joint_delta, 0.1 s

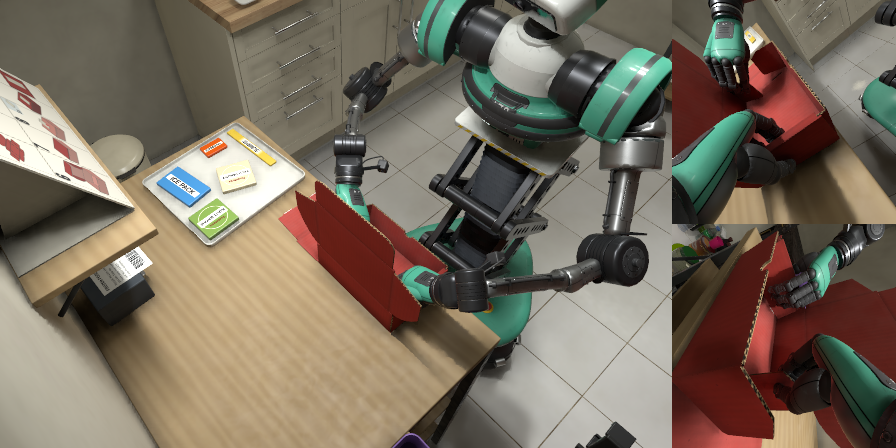R joints 27 36 -29 116 45 -54 -42, 533 -89 872, 56 -1 -83, 28 95 17, 0, tips 15 39 123, 20 52 125, 4 51 125, -12 52 120, -28 49 109. L joints 50 30 -35 86 79 -90 -60, 512 118 857, 1 1 -100, 7 100 1, 22, tips 16 -39 125, 21 -75 126, 4 -77 125, -18 -74 125, -31 -67 111. Torso joints 233. Base. Camera 965 362 1785, -41 -44 -80, -71 70 -3

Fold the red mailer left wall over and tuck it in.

R501497495488505501494500t504519492i499476487m500497499r500500500l500500500 L495498499495496508501485t502483494i500500500m500500500r500502500l501508499 B500500500
